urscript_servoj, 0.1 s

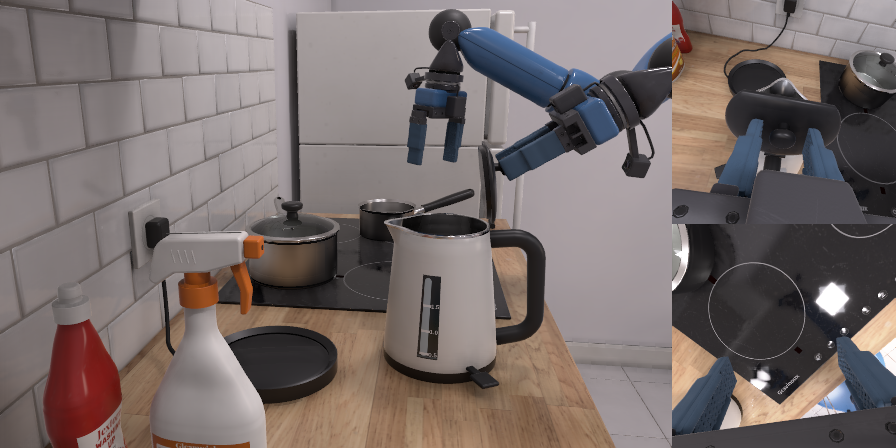R joints 0 45 73 1 -113 -141, 680 -216 228, 9 1 -100, -63 -77 -7, 94. L joints -15 5 127 -12 -75 11, 586 124 273, 85 -2 -53, -2 -100 0, 40. Torso joints 819. Camera 692 904 401, 15 -95 -26, -99 -15 -1
servoj([0.0041, 0.7771, 1.2816, 0.0090, -1.9639, -2.4524]) # right
rq_move(0) # right
servoj([-0.2676, 0.0832, 2.2166, -0.2137, -1.3092, 0.1915]) # left
rq_move(146) # left
set_torso([0.819])

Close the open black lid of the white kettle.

servoj([-0.2662, 0.0855, 2.2119, -0.2123, -1.3065, 0.1908]) # left
rq_move(201) # left
